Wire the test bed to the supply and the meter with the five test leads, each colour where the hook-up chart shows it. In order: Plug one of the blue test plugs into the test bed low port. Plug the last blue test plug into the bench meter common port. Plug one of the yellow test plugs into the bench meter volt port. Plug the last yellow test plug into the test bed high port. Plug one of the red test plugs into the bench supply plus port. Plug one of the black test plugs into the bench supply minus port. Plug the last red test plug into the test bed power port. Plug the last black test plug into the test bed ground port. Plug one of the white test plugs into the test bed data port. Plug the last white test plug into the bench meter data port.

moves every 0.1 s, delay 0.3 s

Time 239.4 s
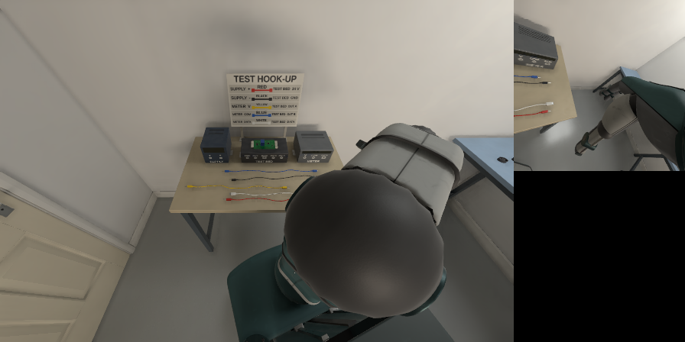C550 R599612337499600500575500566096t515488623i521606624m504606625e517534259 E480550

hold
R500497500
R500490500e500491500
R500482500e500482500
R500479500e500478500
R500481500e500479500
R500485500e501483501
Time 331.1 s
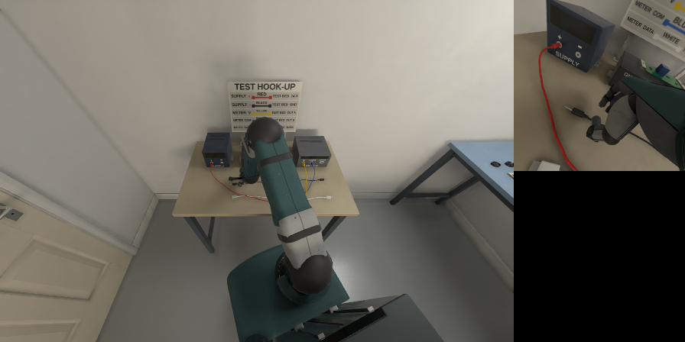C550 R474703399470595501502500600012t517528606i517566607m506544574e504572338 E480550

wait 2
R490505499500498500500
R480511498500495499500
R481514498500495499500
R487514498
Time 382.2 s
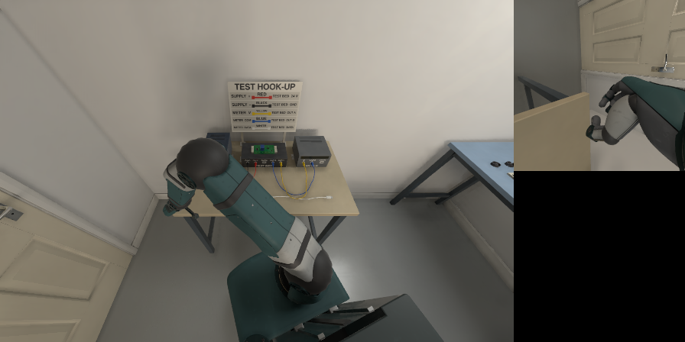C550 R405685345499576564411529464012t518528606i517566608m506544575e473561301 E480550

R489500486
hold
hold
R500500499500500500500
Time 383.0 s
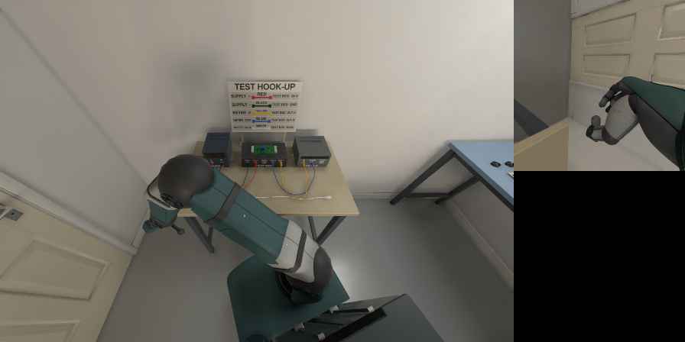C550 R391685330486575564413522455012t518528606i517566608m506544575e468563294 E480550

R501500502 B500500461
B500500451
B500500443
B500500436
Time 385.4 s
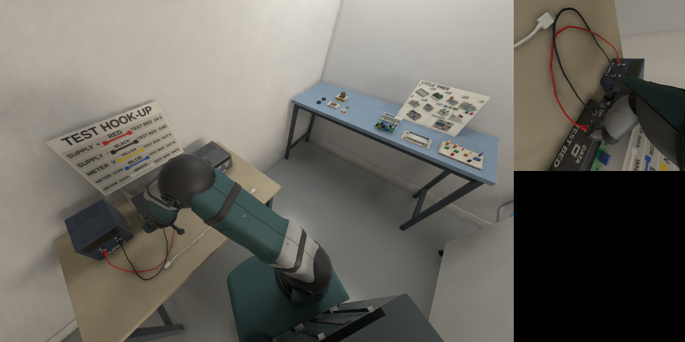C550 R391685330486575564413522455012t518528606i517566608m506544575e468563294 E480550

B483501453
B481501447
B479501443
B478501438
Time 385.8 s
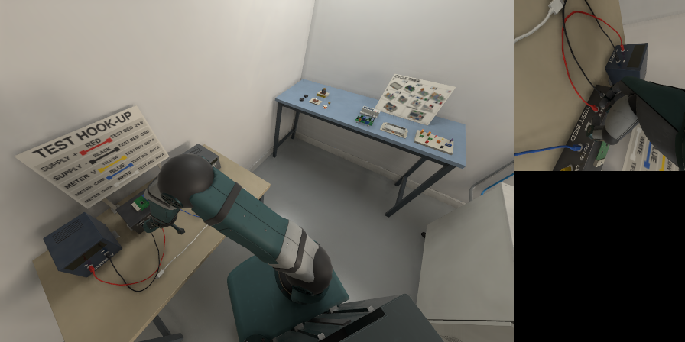C550 R391685330487575564413523455012t518528606i517566608m506544575e467563293 E480550

R500500501 B476501432
B474502428
B473502424
R501499500 B472502422
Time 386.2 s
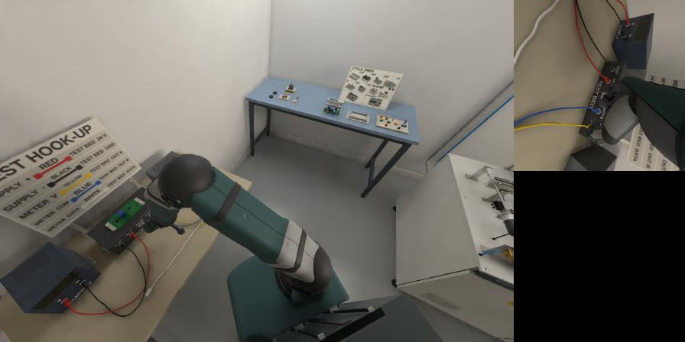C550 R391685330487575564413523455012t518528606i517566608m506544575e466563293 E480550

B471502421
B471502418
B470503417
B470503416
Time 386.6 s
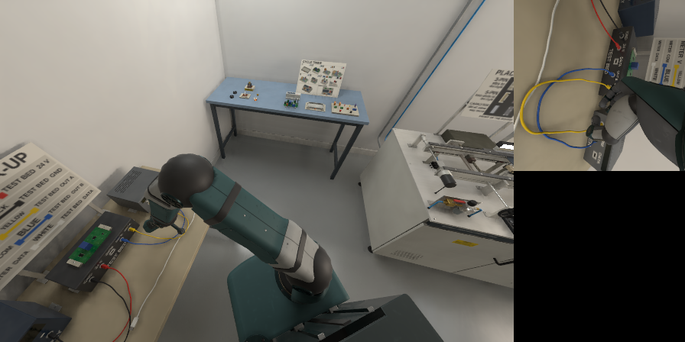C550 R391685330487575564413523455012t518528606i517566608m506544575e466563293 E480550

B470503418
B471503420
B471502422
B472502424
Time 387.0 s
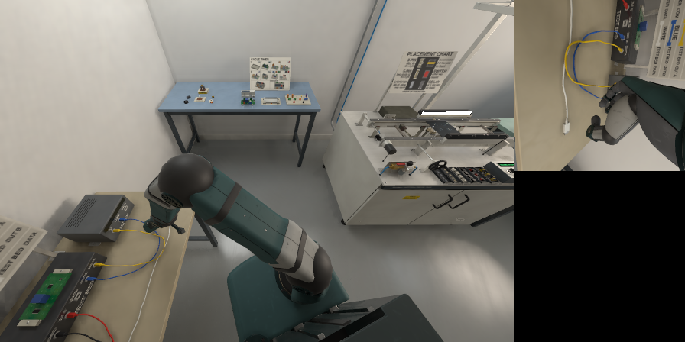C550 R391685330487575564413523455012t518528606i517566608m506544575e468563294 E480550

B473502425
B474502427
B476502432
B477502437
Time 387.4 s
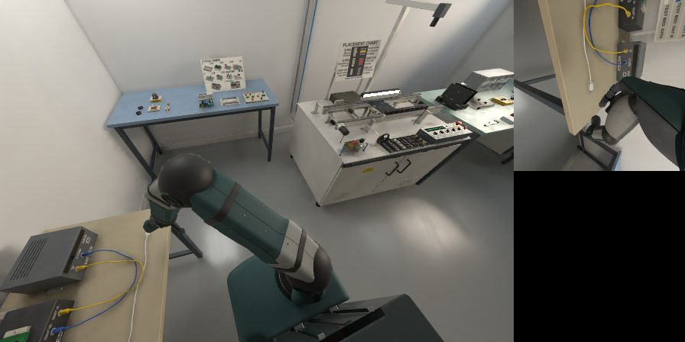C550 R391685330487575564413523455012t518528606i517566608m506544575e466563293 E480550

R500500500 B479502443
B481502448
R500500500 B483501454
B485501460
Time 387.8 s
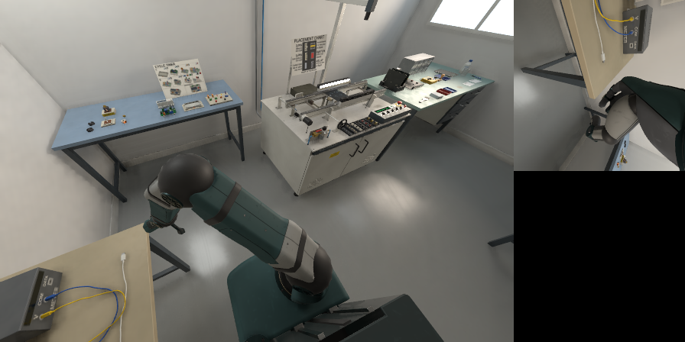C550 R391685330487575564413523455012t518528606i517566608m506544575e468563294 E480550

B488501466
R500500500 B491501472
B493501479
B495501486
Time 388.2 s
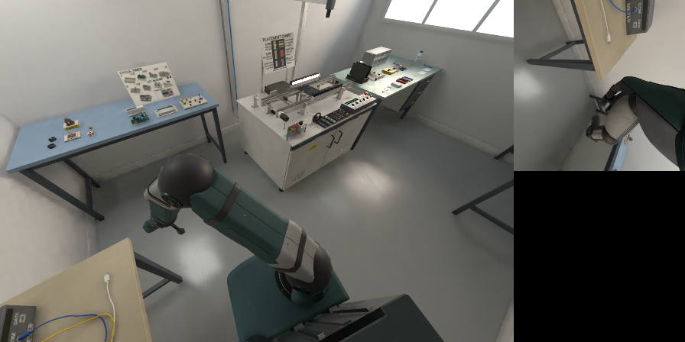C550 R391685330486575564413523455012t518528606i517566608m506544575e467563294 E480550

R500500499 B498501493
hold
hold
hold
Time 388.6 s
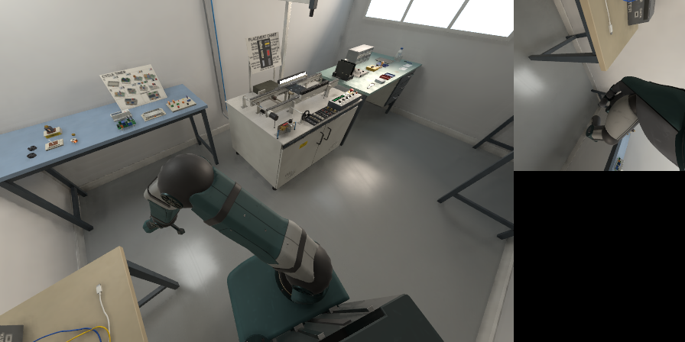C550 R391685330486575564413522455012t518528606i517566608m506544575e467563294 E480550

R500499500
hold
hold
hold
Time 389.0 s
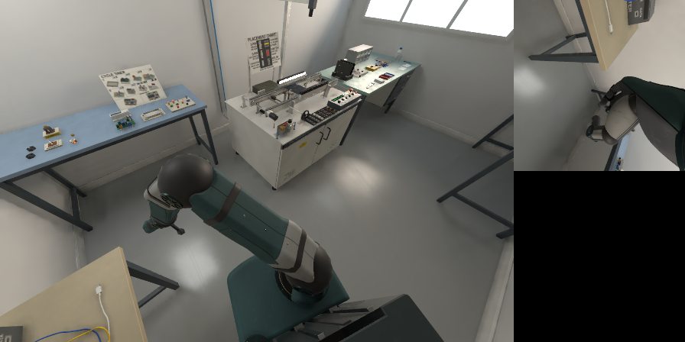C550 R391685330486575564413522455012t518528606i517566608m506544575e468563294 E480550

B500500500
E509500
E527501
E552503
E580504
E606505
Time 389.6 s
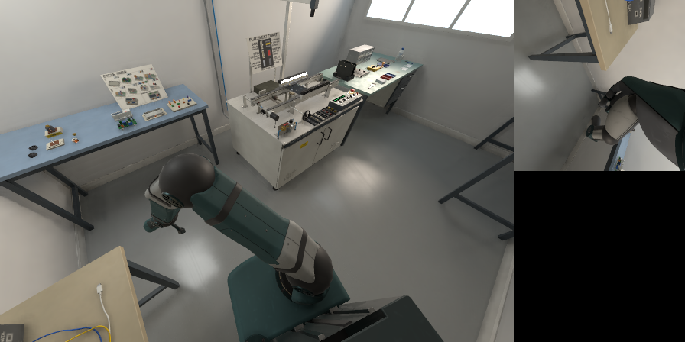C550 R393685332488575564413522457012t518528606i517566608m506544575e469563294 E481550

E629506
E648507
E662508
E669509
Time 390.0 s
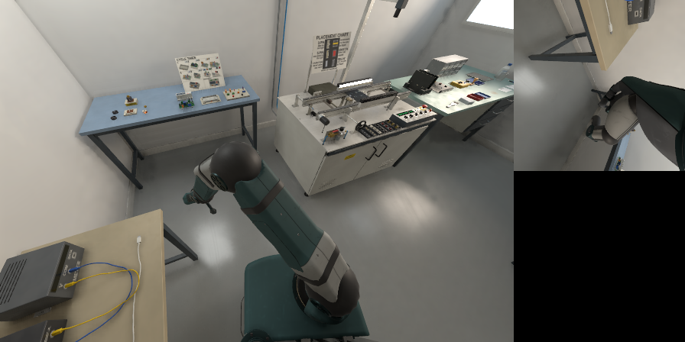C551 R436684362511575565403522490012t518528606i517566608m506544575e494563301 E502551

E672509
E668509
E659508
E643507
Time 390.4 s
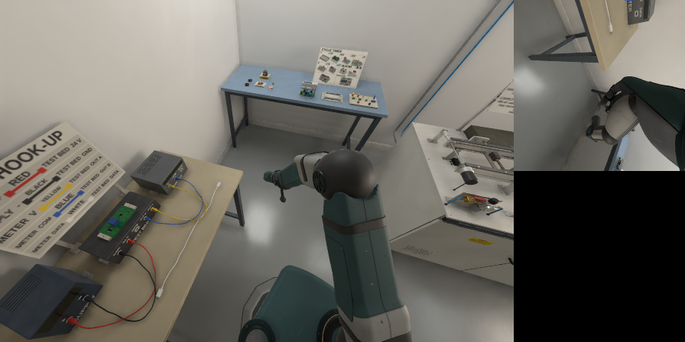C553 R538683371550575542420522555012t518528606i517566608m506544575e543562287 E542553

E623506
E599505
E572503
E543502
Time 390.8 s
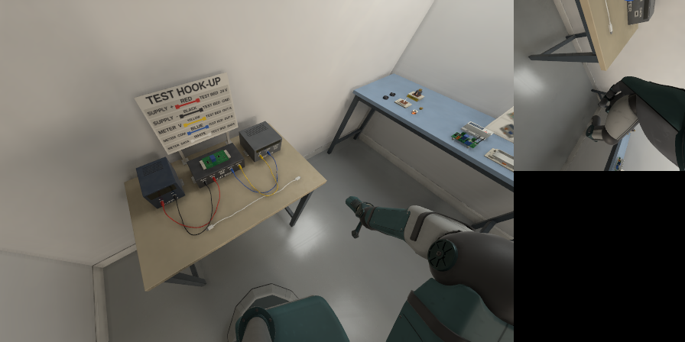C555 R620683315566575501473522594012t518528606i517566608m506544575e570561246 E581555

hold
hold
hold
hold
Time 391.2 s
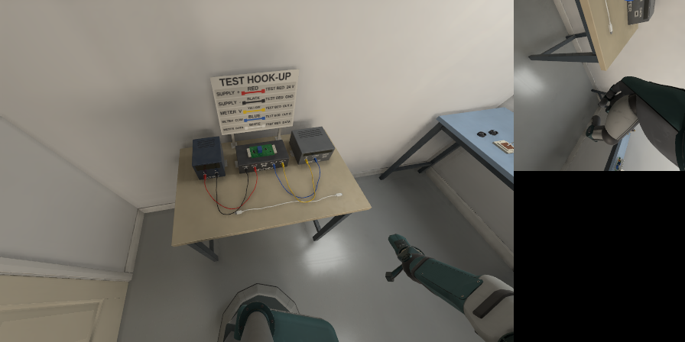C556 R641682273563575481503522597012t518528606i517566608m506544575e572561223 E599555

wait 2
R495501511501498499500t500499500i500501500
R489503524502496499500
R485504537503494498500
R481504548504493497500
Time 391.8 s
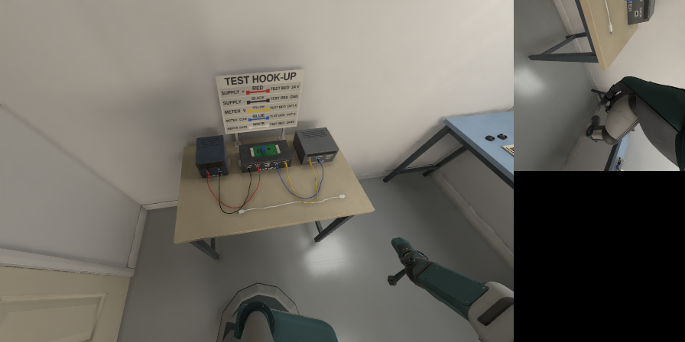C556 R641682272563575481503522597012t518528606i517566608m506544575e572561224 E600556

R479503553505492498500
R477501554505492498500
R477500555505492497500
R478501554505492498500
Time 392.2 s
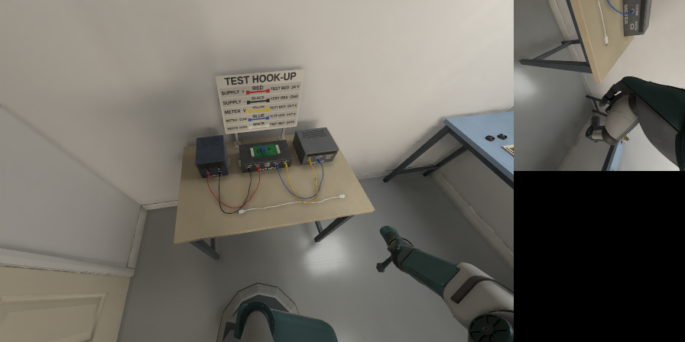C556 R636684287566574489496518598014t518527606i517567608m506544575e570565229 E600556

R478502555505493498500
R478504556506493498500
R477509555506493498500
R478515552506494499500
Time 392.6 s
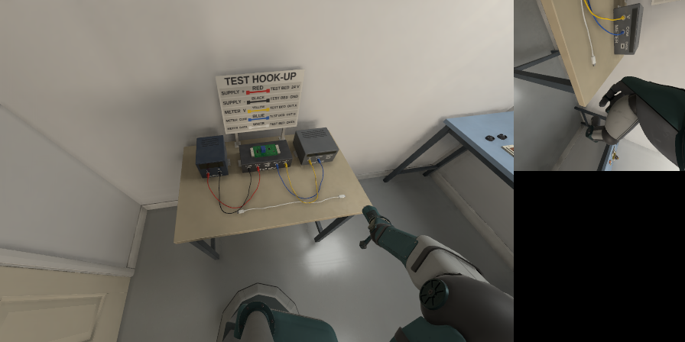C556 R627684311569572502485512598014t518527606i517567608m506544575e565571239 E600556

R480523546505495499500
R481528539504495499500
R485524528503496499500
R490517518503498499500
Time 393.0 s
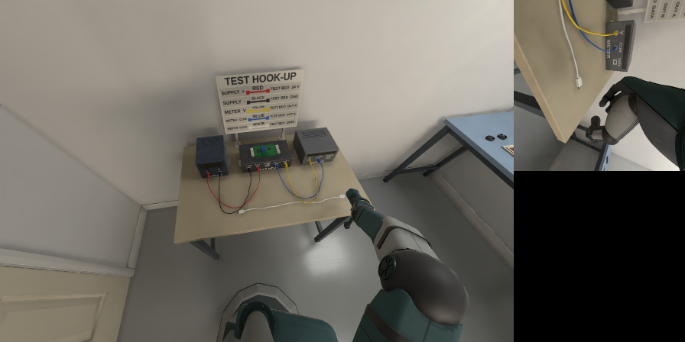C556 R618689337570570515475504597014t518527606i517567608m506544575e561586251 E600556

R494509509
hold
hold
R499499500500500500500
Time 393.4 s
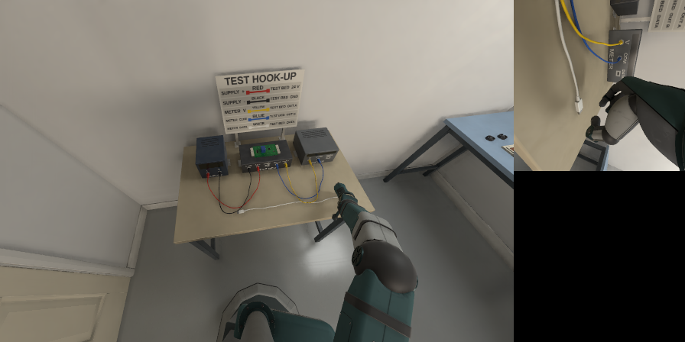C556 R613698348570569521471501596014t518527606i517567608m506544575e559596255 E600556

hold
hold
hold
R499508498
R498515497500500499500
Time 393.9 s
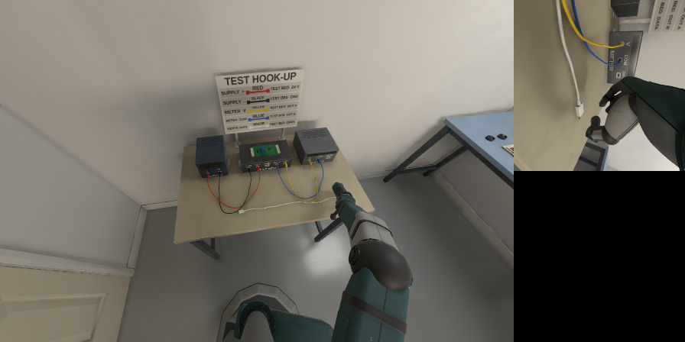C556 R612699349570569521470500596014t518527606i517567608m506544575e559597255 E600556

R499516498
R501513499
R502511500
R501509500
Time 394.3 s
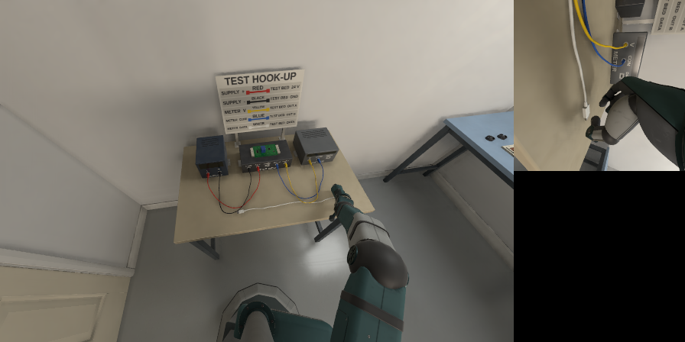C556 R612703348570568522470500595014t518527606i517567608m506544575e559599255 E600556

R500505500
hold
hold
hold
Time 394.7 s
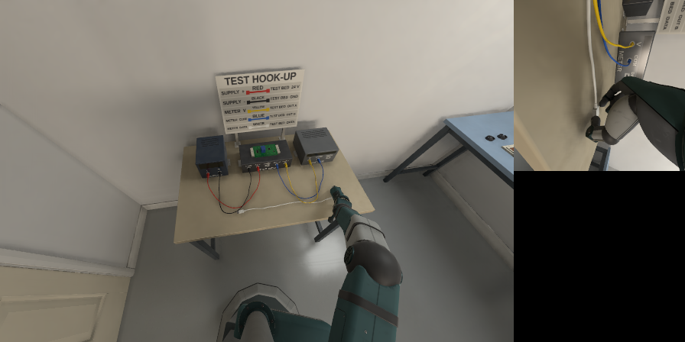C556 R612707348570568522470500595014t518527606i517567608m506544575e560604256 E600556

hold
R501500500
hold
R501501500
hold
R501501500t500499500
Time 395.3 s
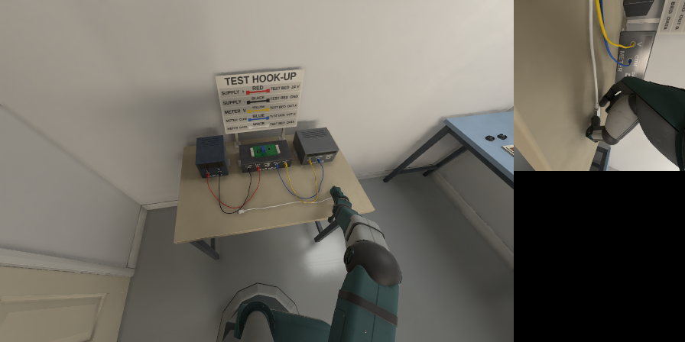C556 R612708348570568522470500596014t518527606i517567608m506544575e560604256 E600556

Rt500505500i500495500
hold
Ri501495500
Ri501495500
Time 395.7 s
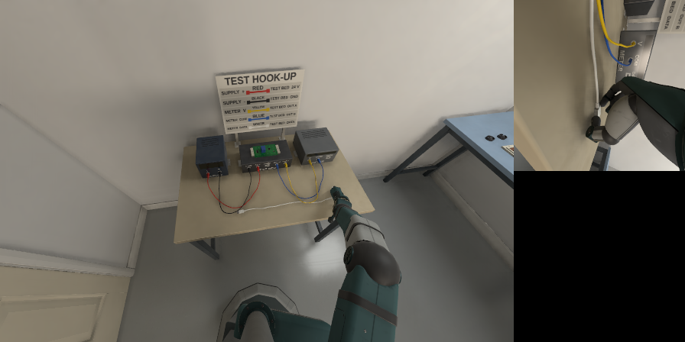C556 R613708348570568521470500596014t517527606i517567608m506544575e560605256 E600556

Ri501495500
Rt500497500i500495500
R501502500t500500499i500498499
Rt501507497i501493496m500500497
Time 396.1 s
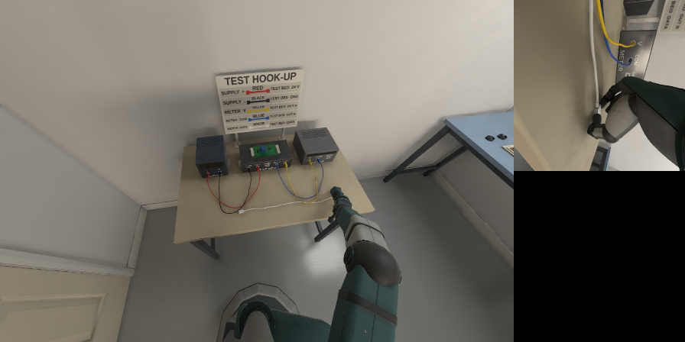C556 R613708348570568522470500596006t517532606i518562608m506544575e560605256 E600556

R500501499t502514494i502489494
R500501499t502514493i503488493m500500497
Rt502516492i503486492m500500497
Rm500500497
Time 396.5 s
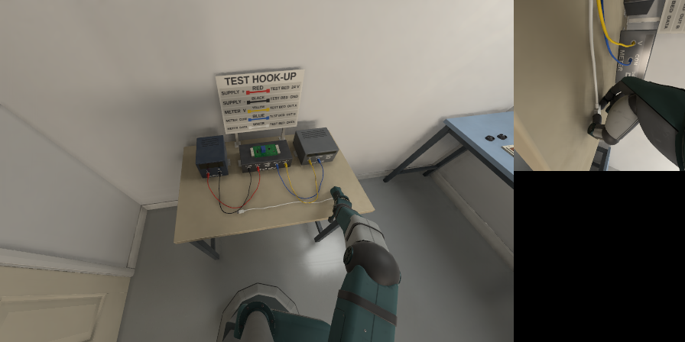C556 R613708348570568522471500596005t517532606i518559607m506544573e560605256 E600556

Rm500500497
Rm500500497
hold
R501502500i503485492m500500497
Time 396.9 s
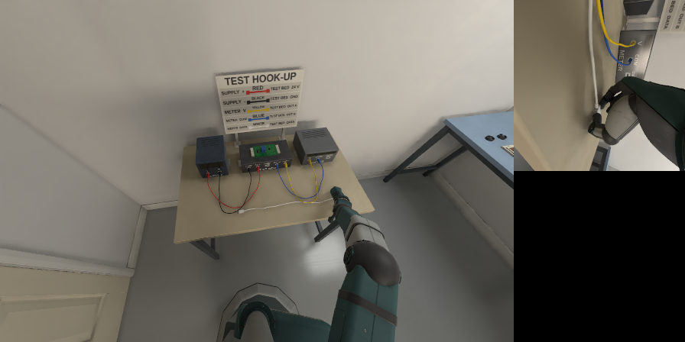C556 R613708348570568522471500596004t517533606i518560607m506544569e560605256 E600556

hold
Rm500500497
hold
R504498500
R510490499500501500500m500501499
R519486498501503500500t502514492i502487492
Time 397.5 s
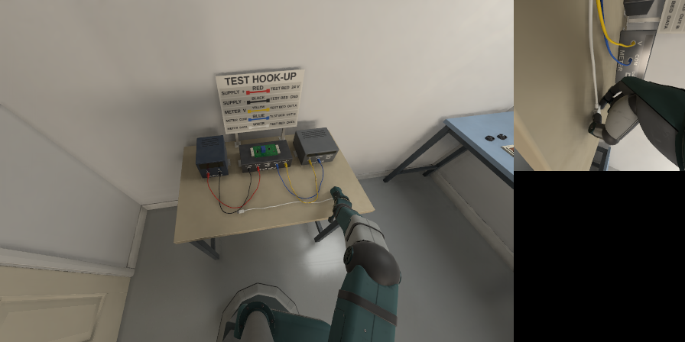C556 R613708348570568522470500596004t517533606i518559608m506544564e560605256 E600556

R527490496500504500500t502510495i502491495m500501499
R532494495500504500500t501507496i501493497
R533496494500505500500
R529492494500504500500
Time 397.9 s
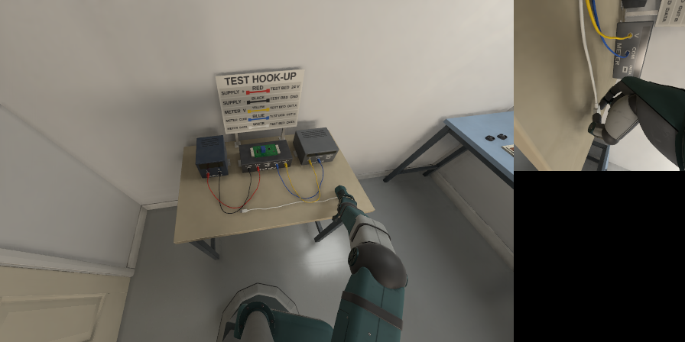C556 R619704348571568520473500596004t518533607i518559608m506545563e561603255 E600556

R524485494500503499500
R508481496
R485479499500498500500
R463483504500495500500
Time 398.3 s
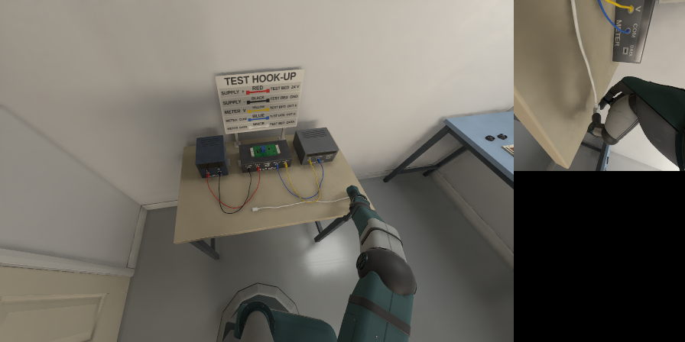C556 R632701345572568515479500598005t518533607i518559608m506545562e566606253 E600556

R449490509500493500500t500508495
R441496512500492500500t500507496
R439499513500491500500t501509495i502492496
R438499513500491500500t501510494i502490495
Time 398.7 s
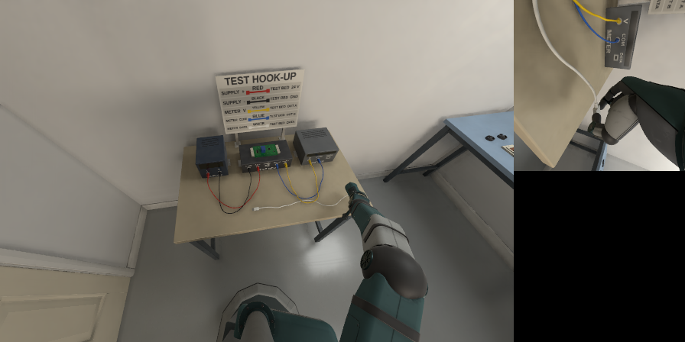C556 R623693346571568518475500597005t518533607i518559608m506545562e564597252 E600556

R438498512500491500500t501509495i502491496
R437498512499490500500t501507496i501493496
R436498513499490500500i501493497
R437497513500490501500t500507496
